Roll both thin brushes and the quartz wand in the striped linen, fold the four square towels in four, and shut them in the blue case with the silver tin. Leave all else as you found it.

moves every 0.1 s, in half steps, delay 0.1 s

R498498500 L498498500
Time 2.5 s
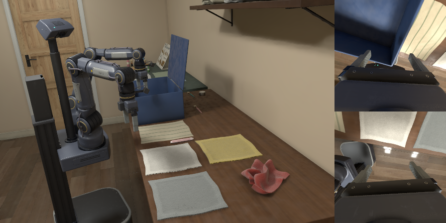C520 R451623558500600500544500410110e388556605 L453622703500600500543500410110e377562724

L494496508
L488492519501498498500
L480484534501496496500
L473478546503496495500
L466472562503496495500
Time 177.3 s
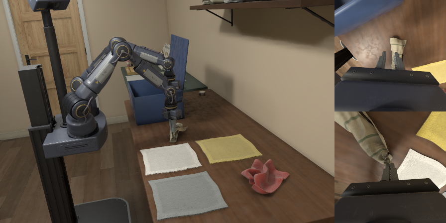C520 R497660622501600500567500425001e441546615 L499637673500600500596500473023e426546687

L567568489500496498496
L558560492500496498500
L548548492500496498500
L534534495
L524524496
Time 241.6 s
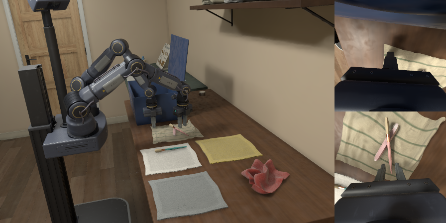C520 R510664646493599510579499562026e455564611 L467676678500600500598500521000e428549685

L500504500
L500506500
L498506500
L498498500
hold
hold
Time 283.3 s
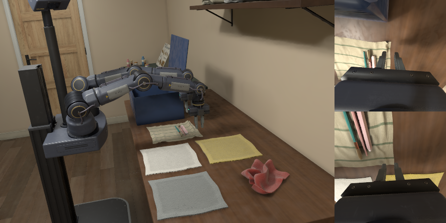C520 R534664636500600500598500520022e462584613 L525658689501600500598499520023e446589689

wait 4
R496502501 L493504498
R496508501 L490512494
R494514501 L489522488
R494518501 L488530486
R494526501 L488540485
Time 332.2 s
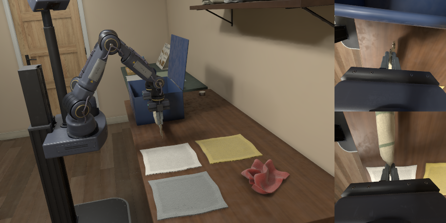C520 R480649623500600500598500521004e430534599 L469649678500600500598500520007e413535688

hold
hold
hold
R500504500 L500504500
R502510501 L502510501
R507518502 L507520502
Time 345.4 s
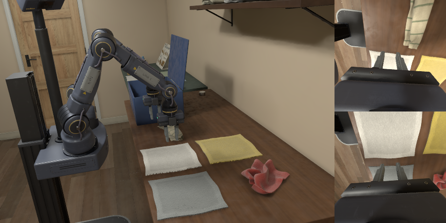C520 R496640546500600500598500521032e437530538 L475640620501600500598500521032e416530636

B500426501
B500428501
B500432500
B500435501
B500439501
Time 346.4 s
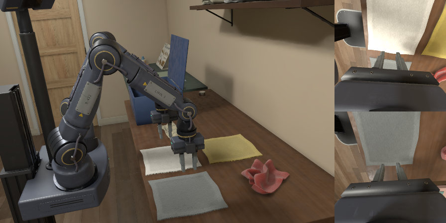C520 R510640483500600501598500521032e451530473 L489640557500600500598500522032e429530571

B500481500
B500489500
L497500503
hold
hold
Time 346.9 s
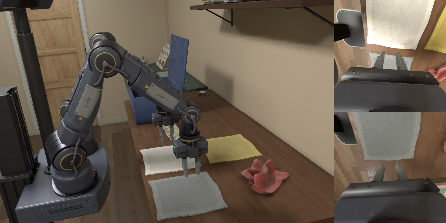C520 R511640477500600501598500521032e453530464 L490640550500600500598500522032e431530563

hold
hold
R502488491496500499500
R506476482491500498500
R509464471484500496500
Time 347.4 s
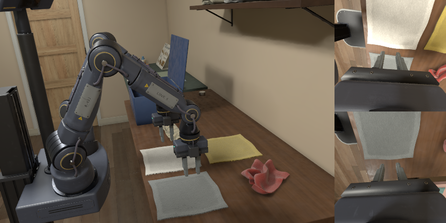C520 R512639476500600499598500521032e453530464 L490640550500600500598500522032e431530563

R513454462478500495500
R518438450471500493500
R522428441469500491500
R523424436467500492500
R521426437466502494500
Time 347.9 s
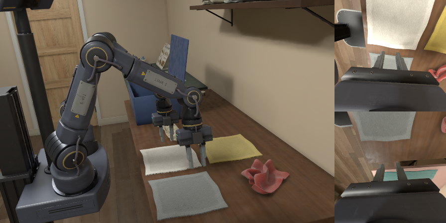C520 R516624463506597477598500522032e447527466 L490640551500600500598500522032e431530563

R524424438465500492500
R524422438465500492500
R522422439467500492500
R521420437465500492500e497498519
R523420436465502492500
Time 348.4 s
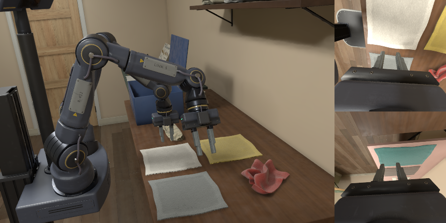C520 R523604447511585449598500521032e444526468 L490640551500600500598500522032e431530563

R522424441467500492500
R520432448469500493500
R516440457474500494500
R511456468480500495500
R507468478486500495500
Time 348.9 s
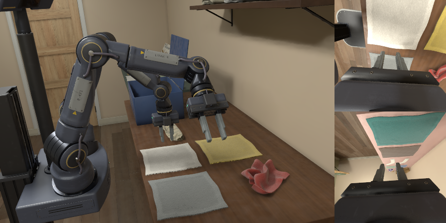C520 R528587433515568428598500521032e444525471 L490640551500600500598500522032e431530563

R501482487
hold
R498498500
hold
R498498500498500500500
R499492496494500500500
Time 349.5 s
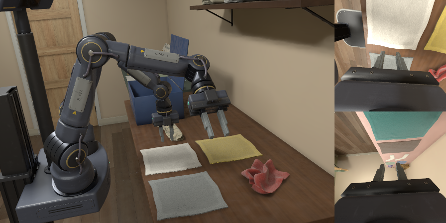C520 R529584430516565425598500521032e444526471 L490640551500600500598500522032e431530563

R498482492489500499500
R499472488484500496500
R500464484480500495500
R503456479471500493500
R504448476467500494500
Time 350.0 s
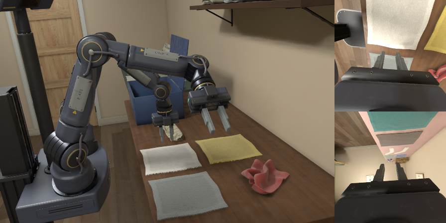C520 R530578427517554417598500521032e443526473 L490640551500600500598500522032e431530563

R503450479469500493500
R502458483476500494500
R500468485480500495500
R500476492487500497500
R497488497494500500500
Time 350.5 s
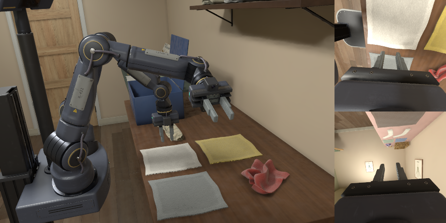C520 R531567422519532407598500521032e444526477 L490640551500600500598500522032e431530563

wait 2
R498498500
R496500501
R493510506504500501500 L495500497
R488522511509500502500 L494504493
R482536519515500502500 L491506488
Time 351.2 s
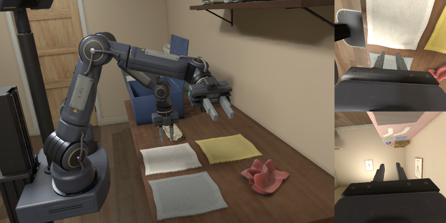C520 R531568422519532407598501521032e444526478 L490640550500600500598500522032e431530563

R476550527522500505500 L489508482
R471564532531500507500 L488510476
R466574537535500508500 L485514473
R465578540535502508500e488494485 L484514471
R464582544537502507503e490496486 L484514471500502500503
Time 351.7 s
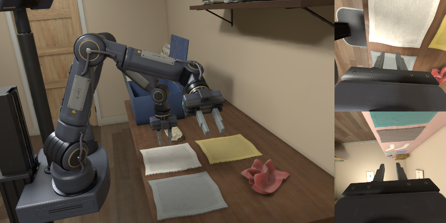C520 R525582429518552416598500521032e441524474 L487643545500600500598500522032e431530559

R464582544537500507500 L484514471
R462580545537500507500 L482516471
R462578545537500509496 L483516473500500500496
R464578544537500509495 L483518475
R462580547537500509500 L483518473
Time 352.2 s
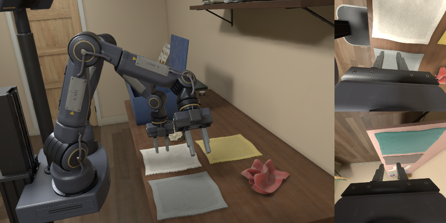C520 R516603441513577437598500520035e438523469 L483648538500600500598500521035e432532554

R458580546537500507505 L483518475500500500505
R448582548537500507500 L483520475
R444580549535500508500 L484520477
R439582551533500506500 L482522480
R438578549531500507500 L483522482
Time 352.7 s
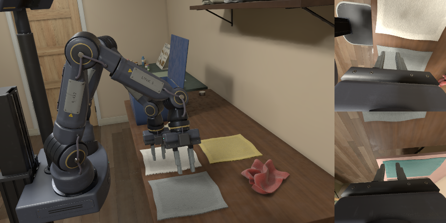C520 R505625453507594466598500520030e438523462 L479653531500600500598500521030e433533549

R436578549531500507500 L482524480
R438578549531500507500 L482526480
R443580543526500506500 L483524482
R448582538524500504500e545520507 L483524482
R459576527516500504500 L485520483
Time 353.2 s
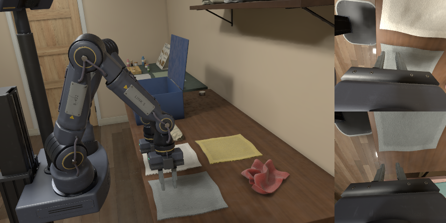C520 R489647466502600491598500520030e443525460 L475660526500600500598500521030e435536544

R469566516509500502500 L488516486
R480552509 L489512490
R486536503502500500500 L492508494
R492518502 L495504497
hold
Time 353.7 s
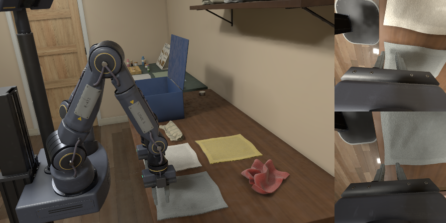C520 R482663470500600499598500520030e455532463 L473664522500600500598500521030e436538540

R499498502
hold
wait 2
R498504500 L499506502
R500512500 L499514502
R500522500 L498522500
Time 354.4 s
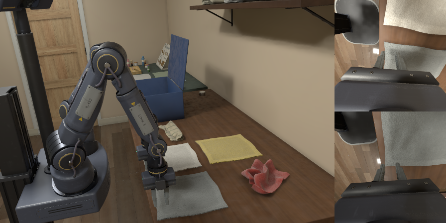C520 R482665470500600499598500520030e456532463 L473665522500600500598500521030e436539539

R500528500 L498526500
R500532500 L498532500
R502530501502500500500 L499530502
R502522501 L498524500
R500516500 L498516500
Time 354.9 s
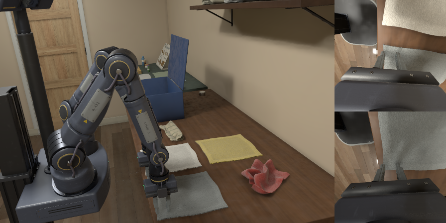C520 R483673470500600500598500520030e463538465 L473673522500600500598500521030e440543537

R498508500 L498508500
hold
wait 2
R498500500 L499502502
R498502500 L499504502
R498504500 L498504500
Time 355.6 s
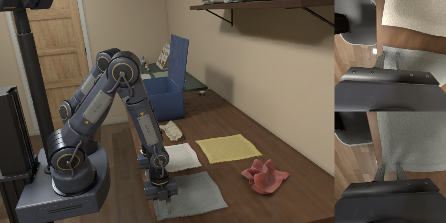C520 R483674469500600500598500520030e465540465 L473674522500600500598500521030e442545536

R499504502 L498504500
R499504502 L498504500
R498504500500500500494 L498504500500500500495
R498504500 L498504500
L498504500
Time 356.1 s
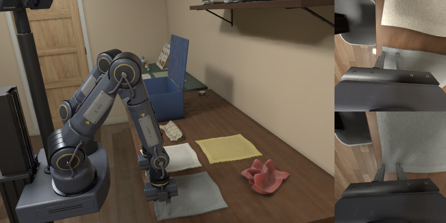C520 R483676470500600500598500520030e466541465 L473676522500600500598500521029e443546536

hold
hold
hold
R498504500500500500495 L498504500500500500495
hold
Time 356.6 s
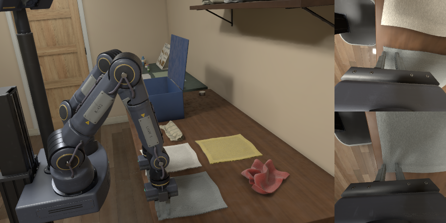C520 R483676470500600500598500520020e466541465 L473676522500600500598500521021e443546536

R496502501498500500494 L496502501500500500493
hold
R496504499500500500494 L497504503500500502495
hold
R496504501500500500495 L496504501500500500495
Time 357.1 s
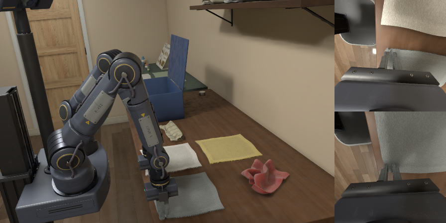C520 R483676470501600500598499520012e466541465 L473676522500600500598500521012e443546536

hold
L497504503500500500496
R498502500
R498502500500500502496
R498504500
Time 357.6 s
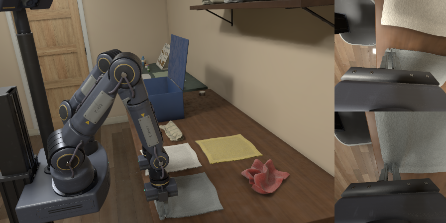C520 R483676470500600500598499521009e466541465 L473676522500600500598500521009e443546536

R498504500500500500500 L497502503500500500496
hold
L497504503
hold
L497504503500500502497
hold
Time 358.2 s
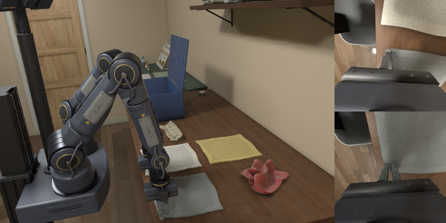C520 R483676470500600500598500521010e466541465 L473676522500600500598500521007e443546536

L497504503500500500497
hold
hold
R498496500 L497498503
R500490500 L499490502502500501500
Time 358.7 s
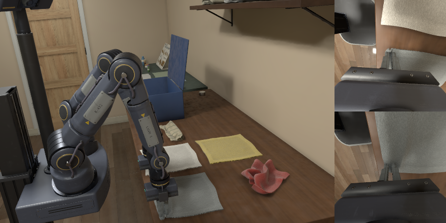C520 R483676470500600500598500521009e466541465 L473676522500600499598500521006e443546536

R502482501498500500496 L503482503
R506476500 L507474504
R511474501500500500497 L512472505500500500492
R515472502 L514474505
R515474502 L514476505
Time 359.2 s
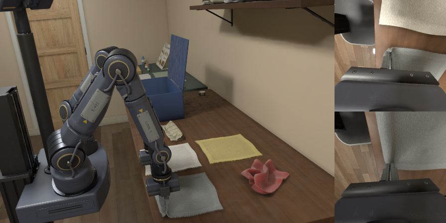C520 R485670470500600500598500521003e463537464 L475670522500600500598500521005e441543538

R515474502 L514474505
R511478501498500500500 L512480505
R507484502 L507486504
R504492501 L503492503
hold
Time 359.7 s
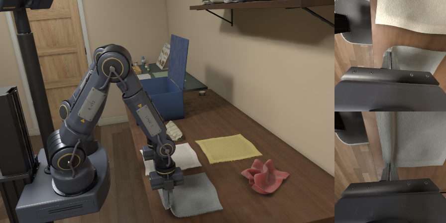C520 R489665470500600500598500521003e459535463 L479665523499600500598501521003e439541540

L499498502
hold
R498498500 L499498502
R502494501 L503494503
R509488502 L509488504
R516480504 L516482506
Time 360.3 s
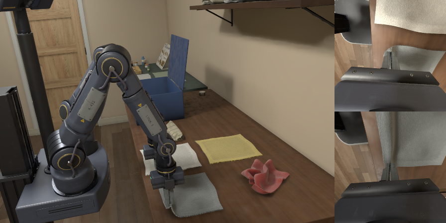C520 R490664470500600500598500521003e459534462 L480664523500600500598500521003e439541540

R520474507 L520476507
R525472508 L524472506
R526474506 L526474506
R526476506499500502500 L526476506
R528478505499500504500 L529478507500500502500
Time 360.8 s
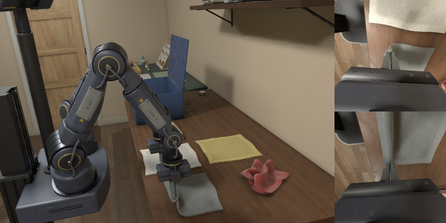C520 R496658472500600500598500521003e456533462 L486658524499600500598501521003e439540542

R529482507498500507500 L529482509500500506500
R531488507498500507500 L531488509498500509500
R531490507498500509500 L531492507497500511500
R531492507497500511500 L531494507497500511500
R528496505497500513500 L529494507499500511500
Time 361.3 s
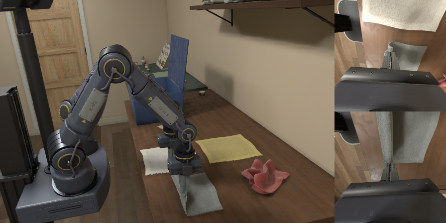C520 R504655473492600499598508520003e459535463 L494655526492600498598508521003e444542546

R526496506497500513500 L527496508499500513500
R522496505496500509500 L522496507499500511500
R516496504498498507500 L516498506498500507500
R507498502 L507496502
hold
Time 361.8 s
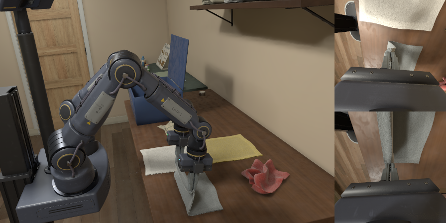C520 R511654474483599497596517521003e466540465 L501654527484599497597516520003e450548548

L496500501500500502500
hold
hold
R504500501499502502500 L507500502500502502500
R513504501497504505500 L515504502499504502500
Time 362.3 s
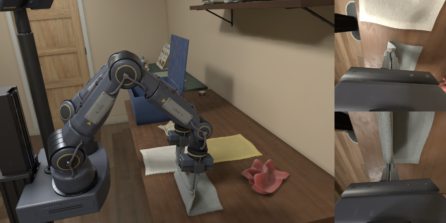C520 R511654474483599497596517521003e466540465 L501654527483599497596517520003e451549548

R521510501498504507500 L524510504498504507500
R525512502498506507500 L530512505498504509500
R530514503498506509500e534538520 L533514506498506509500
R532514502498506509500 L533512506498506507500
R530516503498504509500 L532514504498506507500
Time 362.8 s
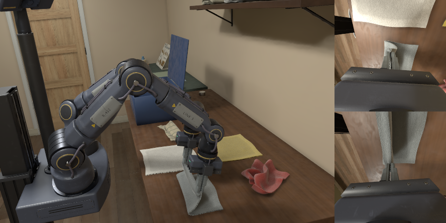C520 R518657475476597496596524516003e472547468 L509657527477597496596524516003e457558548

R525518502498504509500 L532518504498504509500
R523524502498502507500 L528524505500502508500
R521526503498502507500 L524526504500502506500
R519528503498500507500 L522528505500502506500
R519528503497500505500 L522530505500500506500
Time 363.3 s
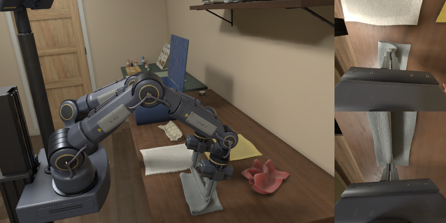C520 R525664475469595496594531513003e480558470 L517663528470595496594530513003e465572548

R517530502499500504500 L520532505499500504500
R515530502499500504500 L517532504499500504500
R509524502 L511528503
R504518501 L503520503
L499510502
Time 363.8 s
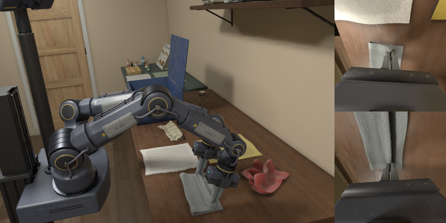C520 R529671476466594495593535513003e486568472 L522671529466594495593534512003e469589548

R498502500
hold
hold
R498496500500500500515 L498496500500500500514
R498494500500500500517 L496494501500500500517
R498494500 L496494501
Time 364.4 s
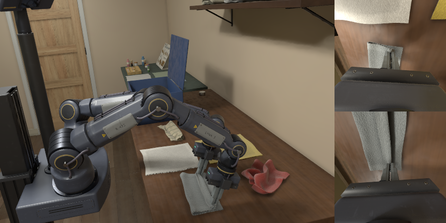C520 R529672476466594495593534513003e486569472 L522672528466594495593534513003e469591548

R496492501498500500521 L497492503500500500520
R496492501 L497492503
R497492503 L496492501
R499492502 L496492501
R498492500 L498492500
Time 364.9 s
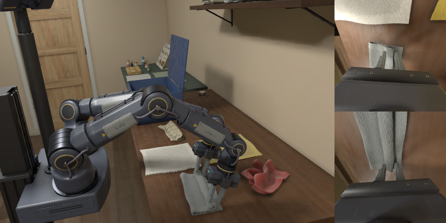C520 R529670476466594495593535513024e486569472 L522670529466594495593534513023e469590549

R498494500
L496498501
hold
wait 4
L494498501
hold
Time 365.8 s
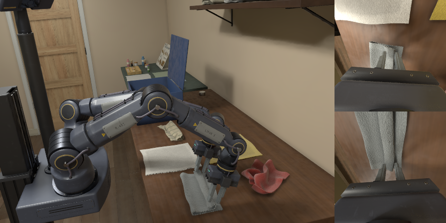C520 R529670476466594495593535512024e486568472 L522670529466594495593534513023e469589548

hold
hold
R498494500501500496500 L499494502501500498500
R500488502500500494500 L499490502500500494500
R500482502502498491500 L500484502501498489500
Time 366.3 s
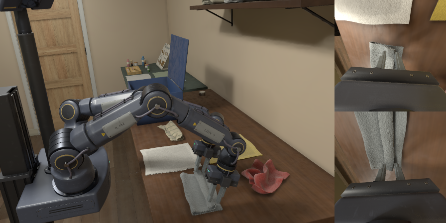C520 R529669476467594495593533513024e485568472 L522669529467594496593533513023e469588548

R500480502503496489500 L500480502503498489500
R502474501504496484500 L502474501502496485500
R502470501503496481500 L503470503502496483505
R500468500503496481500 L499466504503496481500
R498468499503496481503 L495468503503496481504
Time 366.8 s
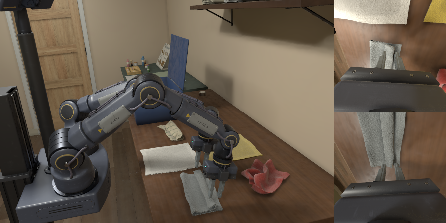C520 R530663476480598497597520516024e481559470 L523663529479598497597521516023e466575548

R492468494503496481500 L488468503503496481500
R487468491504496483505 L485470506504496483500
R487472491504498483500 L484472504504496484500
R490478492503498487500 L488478503503498487500
R493484496501498489500 L490484502501498489500
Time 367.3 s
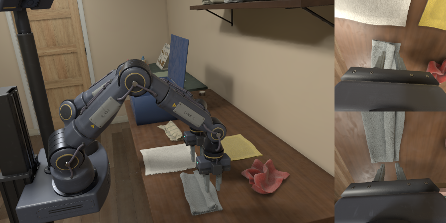C520 R528656474496600500598504519029e472547466 L520656530495600499598505520027e458559547

R493486498500498494500 L493488504502498491500
L494492501501500496500
R498496500500500498500 L496496501500500500506
L498498500500500500500
hold
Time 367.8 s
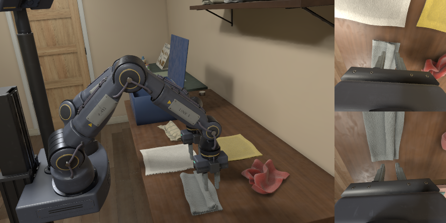C520 R528654473501600500598499521029e469543464 L519654530500600500598500521027e454554547

R496498501
L497500503500500500496
hold
hold
L498498500500500500507
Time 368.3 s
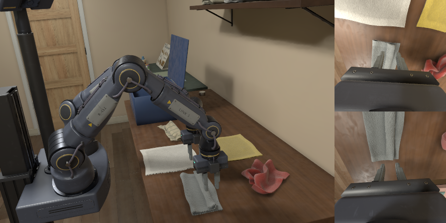C520 R528654473501600500598500520029e469543464 L519654530500600500598500520033e454554546

hold
R496498501500500500503 L498498500500500500497
R495502503 L495502497
R491506506500502500491 L492508494500502500492
R485512512 L489514488500504500500
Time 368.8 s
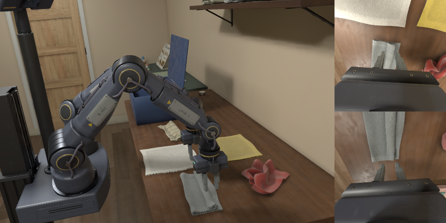C520 R527655473500600500598500520029e469543464 L519655530500600501598500520030e454554546

R481518513500504500500 L486518485500504500500
R475524517500506500492 L481522480498504500492
R472528520500506500492 L478528477498506500500
R472530520500504500500 L478530477500506500494
R476532519500504500492 L480534478500506498500
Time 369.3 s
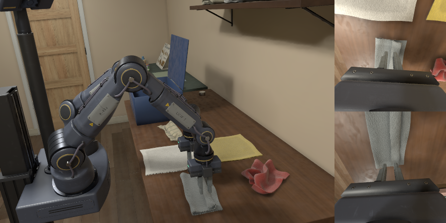C520 R522661477500600500599500516024e469544467 L515661525499600500599501516008e454556544

R481536513500504500492 L488536485500504498497
R488540509e519522520 L492540492
R493538506500502500495 L495536497
R497532505500500500493 L498530499
R499522502 L498524499
